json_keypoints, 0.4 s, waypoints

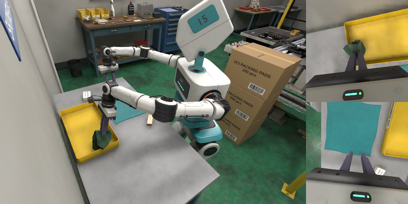R 549 -301 942, -5 13 -99, 93 37 0, 34. L 606 125 937, 26 16 -95, 36 -93 -6, 8. Base. Camera 511 767 1636, -20 -76 -62, -98 21 6
{"right": {"points": [554.8, -317.0, 1061.2, 523.4, -311.4, 942.4, 574.0, -291.4, 942.4]}, "left": {"points": [575.1, 105.6, 1051.4, 610.8, 111.5, 936.1, 600.6, 138.0, 937.8]}, "base": [0.0, 0.0, 0.000]}

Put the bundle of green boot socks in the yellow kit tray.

{"right": {"points": [554.7, -316.9, 1061.2, 523.4, -311.7, 942.3, 573.8, -291.3, 942.4]}, "left": {"points": [587.7, 77.6, 1006.7, 623.3, 84.4, 891.6, 614.7, 106.9, 892.8]}, "base": [-0.1, 0.1, 0.000]}
